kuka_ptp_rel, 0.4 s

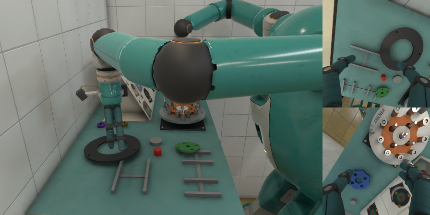R joints 90 89 -81 124 96 -75 5, 383 -298 109, -1 2 -100, 67 75 1, 107, tips 0 -63 146, 12 61 147, -12 62 147. L joints 94 50 -71 85 -89 90 -14, 537 148 120, 0 0 -100, 37 -93 0, 120, tips 0 58 145, 12 -55 147, -12 -104 128. Torso joints 461. Base. Camera 325 733 452, 13 -91 -39, -99 -14 0

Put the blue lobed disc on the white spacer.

R: PTP_REL {A1 -7.50, A2 7.49, A3 -1.22, A4 -8.61, A5 -0.22, A6 6.04, A7 -13.51}
R: GRIP(107.7)
L: GRIP(119.9)
